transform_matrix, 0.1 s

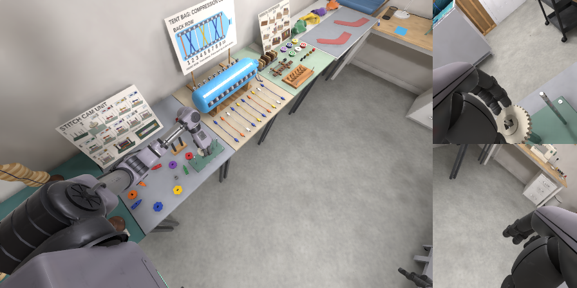R 455 -425 311, 0 0 -100, 100 0 0, 96, tips 15 -12 123, 26 105 124, 5 106 125, -16 106 122, -40 102 103. L 419 366 115, 0 1 -100, 1 100 1, 49, tips 15 -14 125, 23 -78 125, 5 -77 125, -12 -43 56, -28 -40 51. Base. Head 45 62. Camera 205 45 899, 33 33 -88, 71 -71 0
right matrix: 0.000 1.000 0.000 0.455 1.000 0.000 0.000 -0.425 0.000 0.000 -1.000 0.311; gripper: 0.096; thumb: 0.015 -0.012 0.123; index: 0.026 0.105 0.124; middle: 0.005 0.106 0.125; ring: -0.016 0.106 0.122; little: -0.040 0.102 0.103
left matrix: -1.000 0.013 0.002 0.419 0.013 1.000 0.011 0.366 -0.002 0.011 -1.000 0.115; gripper: 0.049; thumb: 0.015 -0.014 0.125; index: 0.023 -0.078 0.125; middle: 0.005 -0.077 0.125; ring: -0.012 -0.043 0.056; little: -0.028 -0.040 0.051
base: 0.000 0.000 0.000
head: 0.786 1.083

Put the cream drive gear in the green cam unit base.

left matrix: -1.000 0.013 0.002 0.419 0.013 1.000 0.012 0.366 -0.002 0.012 -1.000 0.108; gripper: 0.034; thumb: 0.016 -0.026 0.123; index: 0.022 -0.072 0.125; middle: 0.005 -0.071 0.124; little: -0.027 -0.039 0.051
head: 0.788 1.080
